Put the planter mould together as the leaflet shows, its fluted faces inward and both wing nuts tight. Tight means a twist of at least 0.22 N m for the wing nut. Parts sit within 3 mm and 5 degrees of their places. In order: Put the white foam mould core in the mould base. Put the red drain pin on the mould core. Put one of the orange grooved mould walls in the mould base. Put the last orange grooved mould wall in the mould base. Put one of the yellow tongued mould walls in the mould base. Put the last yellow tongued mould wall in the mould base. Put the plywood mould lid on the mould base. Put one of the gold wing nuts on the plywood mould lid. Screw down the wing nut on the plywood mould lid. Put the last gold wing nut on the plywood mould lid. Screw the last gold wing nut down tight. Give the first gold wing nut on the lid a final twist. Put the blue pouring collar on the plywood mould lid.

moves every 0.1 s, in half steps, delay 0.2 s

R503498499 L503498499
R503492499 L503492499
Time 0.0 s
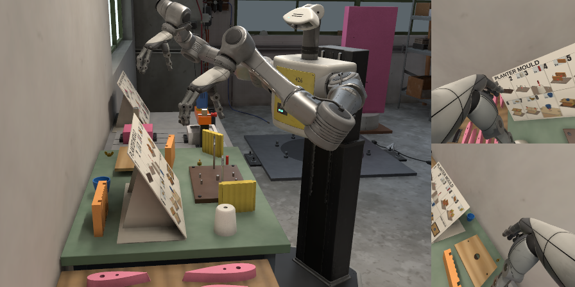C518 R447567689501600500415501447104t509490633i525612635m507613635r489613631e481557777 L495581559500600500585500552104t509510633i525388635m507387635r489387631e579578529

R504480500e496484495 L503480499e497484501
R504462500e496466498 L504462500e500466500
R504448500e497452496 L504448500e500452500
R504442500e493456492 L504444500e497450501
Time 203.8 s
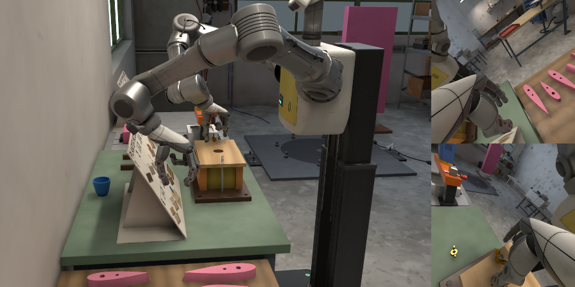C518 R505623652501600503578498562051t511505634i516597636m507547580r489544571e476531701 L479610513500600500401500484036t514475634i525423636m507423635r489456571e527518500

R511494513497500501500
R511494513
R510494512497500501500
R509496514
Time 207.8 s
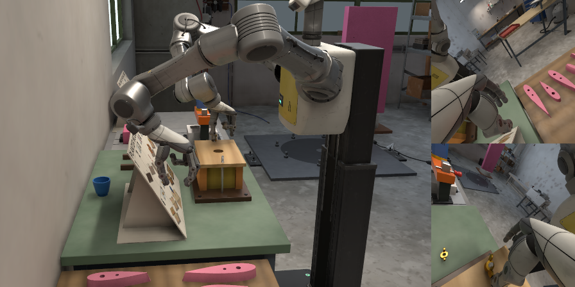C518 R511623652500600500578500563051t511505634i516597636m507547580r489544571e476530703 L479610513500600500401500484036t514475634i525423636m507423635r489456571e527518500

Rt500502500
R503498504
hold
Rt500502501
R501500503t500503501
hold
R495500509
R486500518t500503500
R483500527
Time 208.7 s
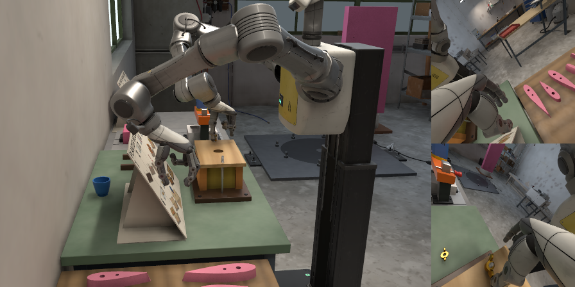C518 R511623653500600500578500563052t511504634i516597636m507547580r489544571e476530703 L479610512500600500401500484036t514475634i525423636m507423635r489456571e527518500

R487502536t501504500
R498502542
R510500544t501505500
R519500537
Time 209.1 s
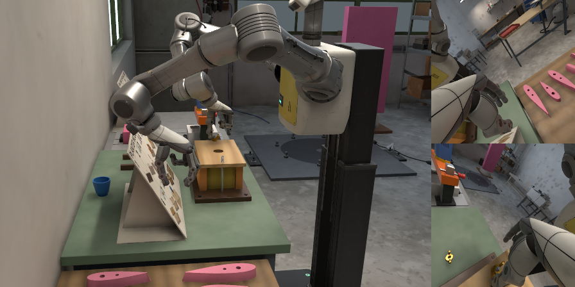C518 R508623657500600500578500563053t511504634i516597636m507547580r489544571e477530708 L479610512500600500401500484036t514475634i525423636m507423635r489456571e527518500

R526498528
R530498512t501506500
R532498495t501506500
R525500479
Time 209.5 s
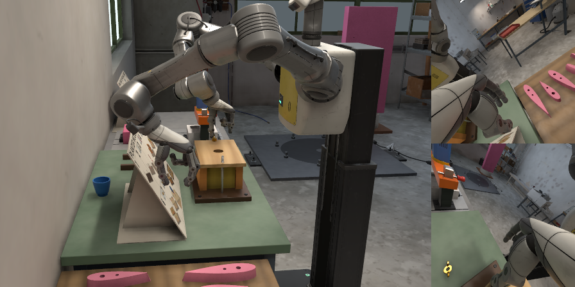C518 R511623664500600499578501563052t511504634i516597636m507547580r489544571e479529714 L479610513500600500401500484036t514475634i525423636m507423635r489456571e527518500

R518500467
R507500461e488502459
R498498461t500498501
R488498467t499496501
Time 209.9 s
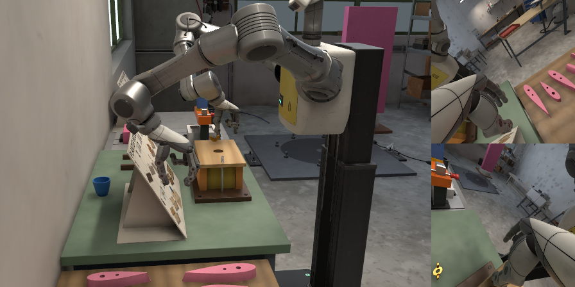C518 R515623662500600500578500562047t512509634i516597636m507547580r489544571e478530710 L479610513500600500401500484036t514475634i525423636m507423635r489456571e527518500

R478498477t499493500
R472500492t499492500
R471500507t499492499
R477500522t499493499
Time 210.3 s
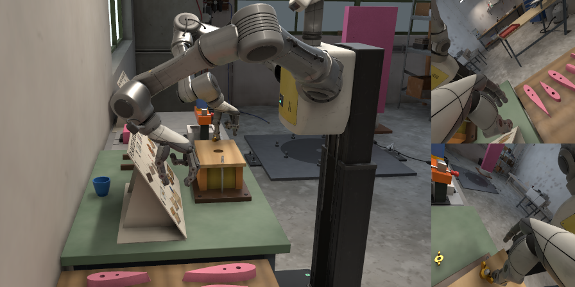C518 R513623654500600500578500562045t512511635i516597636m507547580r489544571e476530703 L479610513500600500401499485036t514475634i525423636m507423635r489456571e527518500

R484500534t499494499
R493498542
R504500543
R516500538t500502500
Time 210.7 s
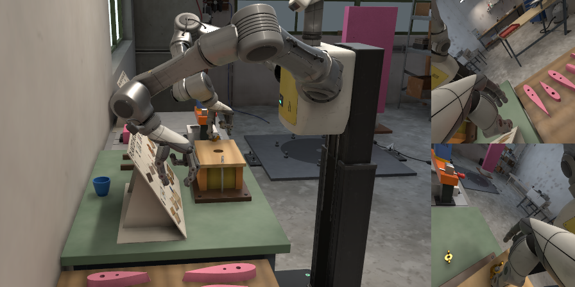C518 R508623656500600500578500563053t511503634i516597636m507547580r489544571e477530708 L479610512500600500401500484036t514475634i525423636m507423635r489456571e527518500

R525500529t500504500
R530498516t501505501
R532498499t501506501
R527500483
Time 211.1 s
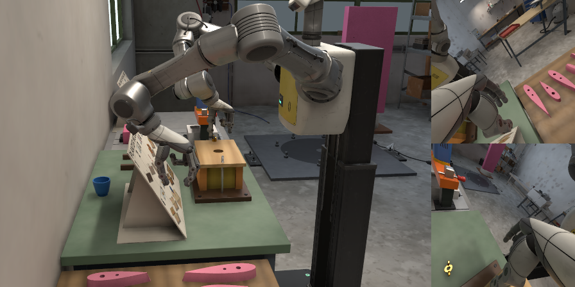C518 R510623663500600499578501563056t510500633i516597636m507547580r489544571e479529714 L479610513500600500401500484036t514475634i525423636m507423635r489456571e527518500

R522500471t501507500e488502464
R511500463e487502461
R499500459e488504459
R488500464
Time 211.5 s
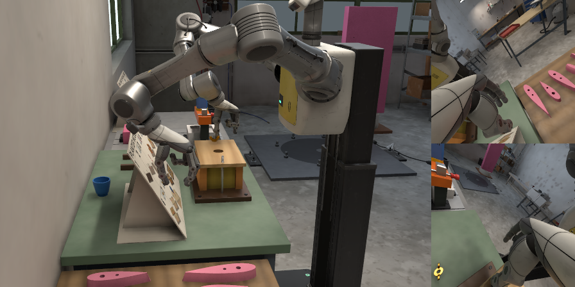C518 R515623661500600500578500562050t511506634i516597636m507547580r489544571e478530710 L479610513500600500401500484036t514475634i525423636m507423635r489456571e527518500

R478500473t499496500
R473500488t499494500
R473500504t499492500
R476500519t499492500
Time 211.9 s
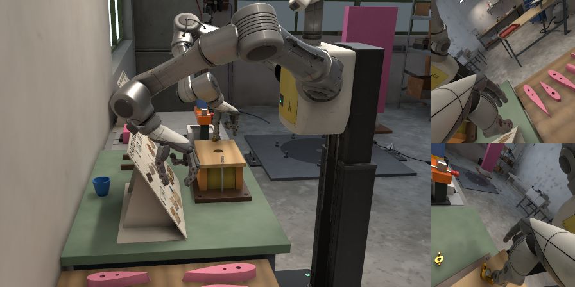C518 R514623655500600500578500562044t512512634i516597636m507547580r489544571e476530703 L479610513500600500401500484036t514475634i525423636m507423635r489456571e527518500

R482500533t499493500
R492500541
R503500545
R509492534t500501500
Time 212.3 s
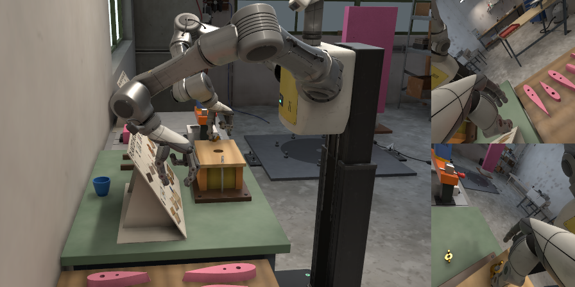C518 R508623656500600500578500563053t511503634i516597636m507547580r489544571e477530707 L479610512500600500401500484036t514475634i525423636m507423635r489456571e527518500

R507478517t501504500
R498472492t501506500
R487478466t501507500
R477488449
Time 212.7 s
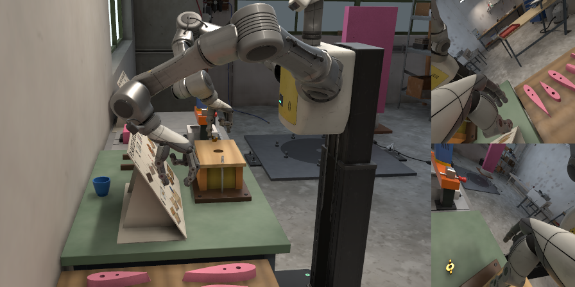C518 R509623662500600500578500563057t510499633i516597636m507547580r489544571e479529714 L479610513500600500401500484036t514475634i525423636m507423635r489456571e527518500

R477494445t500501500e487500448
R484498457
R494498481
hold
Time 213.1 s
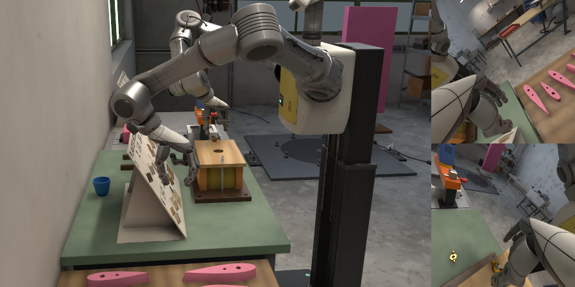C518 R505619654500600500578500562051t511506633i516597636m507547580r489544571e477527706 L479610513500600500401500484036t514475634i525423636m507423635r489456571e527518500

hold
hold
R502498501 L502496501
R500490500e499494502 L502488501e493492505
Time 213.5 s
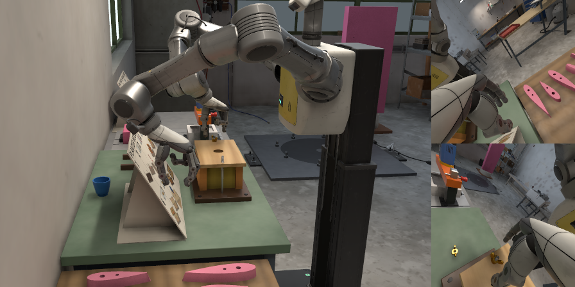C518 R504619651500600500578500562051t511505633i516597636m507547580r489544571e477527704 L479610513500600500401500485036t514475634i525423636m507423635r489456571e527518500

R502478501e499480502 L502476501e493480505
R503466504e499468502 L503464504e491468504
R503456504e499460502 L503454504e492462502
R501446503e501452503 L503446504e495456502
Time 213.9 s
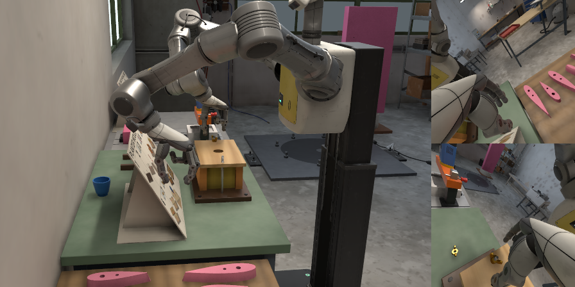C518 R503617651500600500578500562051t511505633i516597636m507547580r489544571e477525704 L479608512500600500401500484036t514475634i525423636m507423635r489456571e527516500

R502442501e501450503 L502440501e496454503
R504448502e501454503 L504446502e495456504
R504456502e500460500 L504456502e493462505
R501462503e500464500 L501462503e491466504
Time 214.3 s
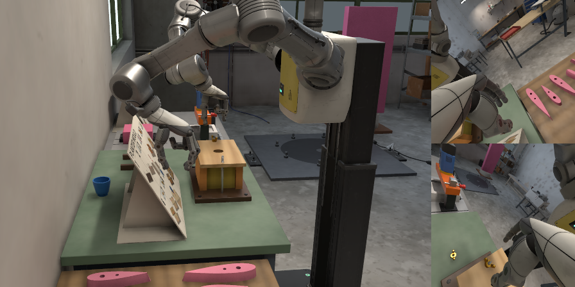C518 R503606651500600500578500562051t511505633i516597636m507547580r489544571e477515704 L479598513500600500401500485036t514475634i525423636m507423635r489456571e528506500

R501462503e498464499 L501460503e491466504
R503458504e499462502 L501456503e494462503
R504458502e499462502 L504456502e494462503
R504460502e500464500 L504456502e494464503
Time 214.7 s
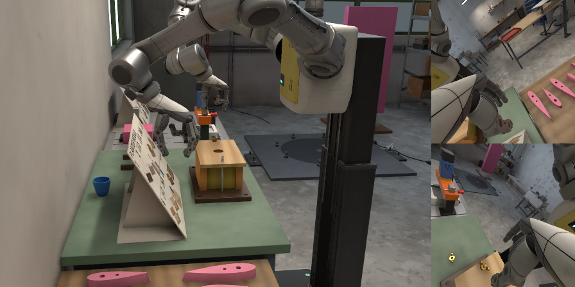C518 R503598651500600500578500562051t511505633i516597636m507547580r489544571e477507704 L479590512500600500401500484036t514475634i525423636m507423635r489456571e528498500

R502464501e498466499 L503462504e492468502
R501460503e499464502 L501460503e491466504
R501460503e499462502 L501460503e491464504
R503458504e499462502 L503456504e494462503
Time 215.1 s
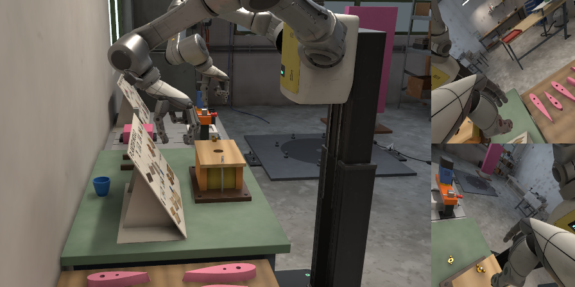C518 R504590651500600500578500562051t511505633i516597636m507547580r489544571e477499704 L479581513500600500401500484036t514475634i525423636m507423635r489456571e528490500

R504458502e498462499 L503456504e492462502
R504454502e500458500 L504452502e494460503
R503458504e500460500 L504456502e493462505
R503462504e499464502 L504460502e491466504
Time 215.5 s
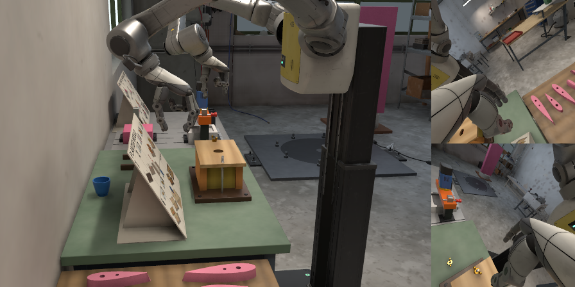C518 R504582651500600500578500562051t511505633i516597636m507547580r489544571e477491704 L479574513500600500401500484036t514475634i525423636m507423635r489456571e528482500

R501462503e498464499 L501460503e491464504
R502462501e498462499 L501460503e491464504
R502468501e496468498 L503466504e489466503
R503478504e496478498 L504478502e489478503
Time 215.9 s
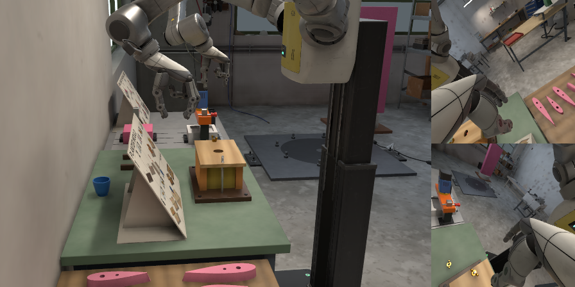C518 R504573651500600500578500562051t511505633i516597636m507547580r489544571e477482704 L479565512500600500401500484036t514475634i525423636m507423635r489456571e528473500

Le491492504
hold
R502498501 L503496504
hold
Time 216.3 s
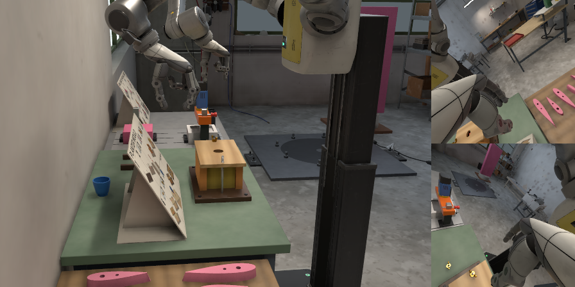C518 R504569651500600500578500562051t511505633i516597636m507547580r489544571e477477704 L479560512500600500401500484036t514475634i525423636m507423635r489456571e527468500

hold
R498526512500510500500t500503501i500499500
R490556522500518500500t501507501i500495500
R481584531500526500500t501510500i500492500
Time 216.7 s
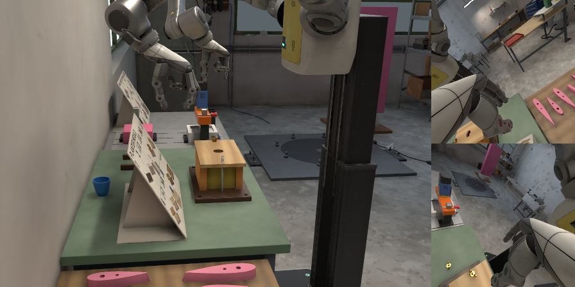C518 R504569651500600500578500562051t511505633i516597636m507547580r489544571e477477704 L479560512500600500401500484036t514475634i525423636m507423635r489456571e527468500

R477596535497530501500t501509500i500490500
R476606537497534501500t501508500i500490500
R480606537499534502500t501509500i500490500e501572532
R481606535499534502500t501508500i500495500e504570531
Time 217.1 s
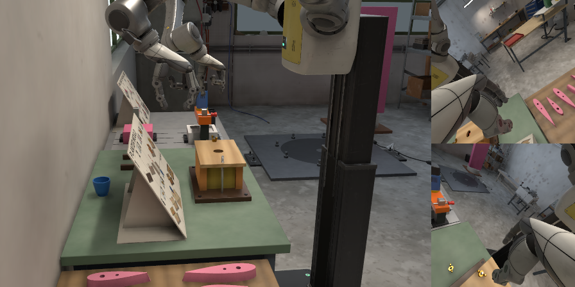C518 R501581655500600500586500551040t512513634i516590636m507547580r489544571e476488710 L479560512500600500401499484036t514475634i525423636m507423635r489456571e527468500

R482604533499534502500i500494500
R481606535499534502500t500500499i501494499
R478608536499532502500t500499500i500498500
R480608537499532502500t500499500i500499500
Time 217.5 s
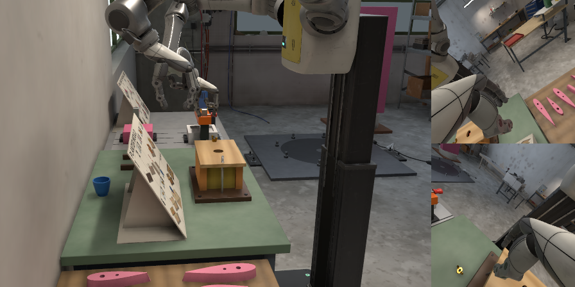C518 R495606663500600500597500526024t514524634i516580636m507547580r489544571e477503717 L479560512500600500401500484036t514475634i525423636m507423635r489456571e527467500

R485606533499530502500t500506499i500494499m500500499r500500499
R489604528498526504500t500501500i500499500m499500500r500500501
R491600520498520504500t500501500i500501500m500500501r500500501
R495584513m500500501
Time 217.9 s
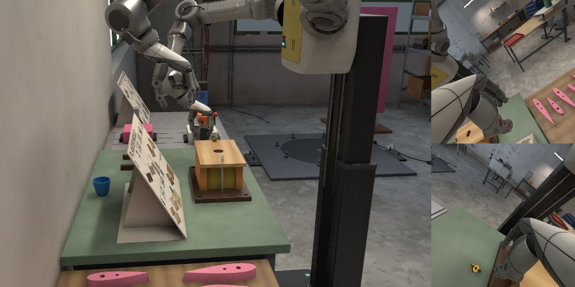C518 R491626669501600500600499506023t514523634i517577635m507547580r489544571e480520723 L479560513500600500401500484036t514475634i525423636m507423635r489456571e527467500

R499564506499504502500
R500534500
hold
hold
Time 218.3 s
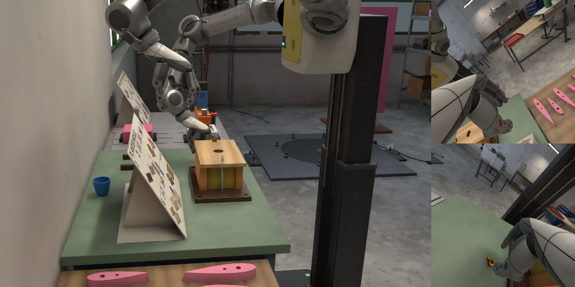C518 R490647673500600500600500494021t514525634i517576635m507547580r489544572e483534723 L479560513500600500401499484036t514475634i525423636m507423635r489456571e527467500

R504498502
R502502501
R500512500
R496522498500498500500
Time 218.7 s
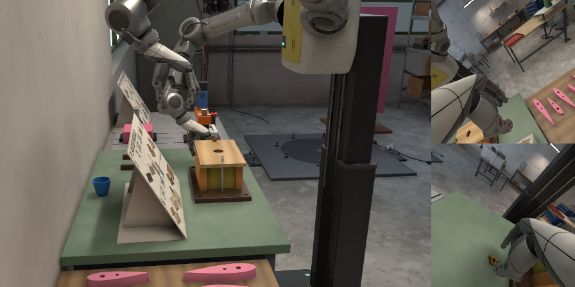C518 R489649673500600500600500494020t514525634i517576635m507547580r489544572e484535722 L479560513500600500401500484036t514475634i525423636m507423635r489456571e527467500

R496530498e499524477
R498532499
R501526498
R504518502
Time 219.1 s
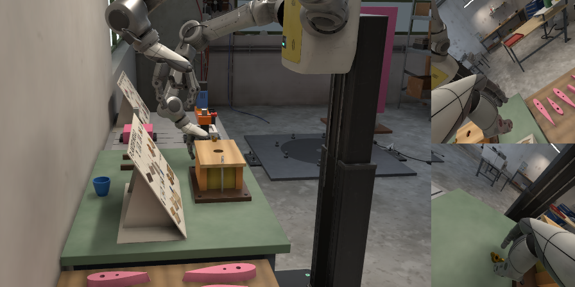C518 R489653673500600500600500495020t514525634i517576635m507547580r489544572e484538720 L479560513500600500401500484036t514475634i525423636m507423635r489456571e527468500

R502510501
hold
hold
Ri499501500
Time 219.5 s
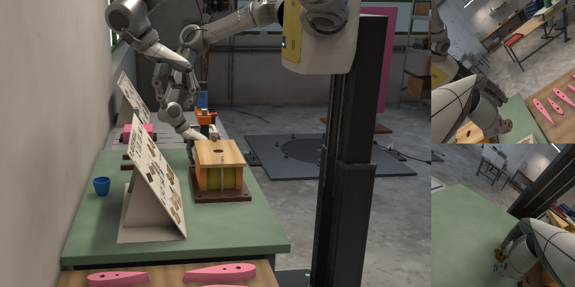C518 R489657672500600500600500495020t514525634i517576635m507547580r489544572e484542718 L479560513500600500401500484036t514475634i525423636m507423635r489456571e527468500

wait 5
Rt500503500i500497500
Rt501504500i500496500
Ri500496500
Rt500503500i500495500
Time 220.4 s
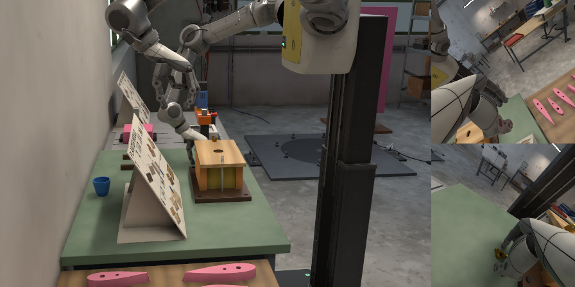C518 R489657672500600500600500495020t515526634i516576635m507547580r489544572e484542718 L479560513500600500401500484036t514475634i525423636m507423635r489456571e527468500

Rt500503500i500495500
Ri500495500
Rt500503501i500495500
Ri500494500
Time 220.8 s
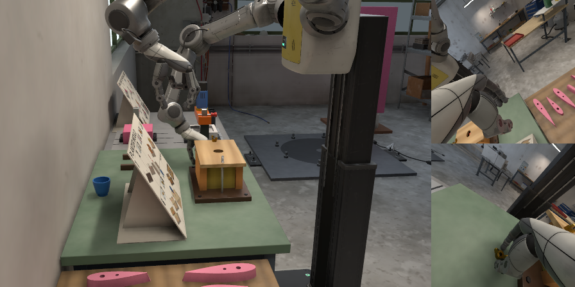C518 R489657672500600500600500495013t515530634i516572636m507547580r489544572e484542718 L479560513500600500401500484036t514475634i525423636m507423635r489456571e527468500

Rt501504500i501494500
Rt501506500i501493500
Rt501506500i501493500
Rt500502499i501495498
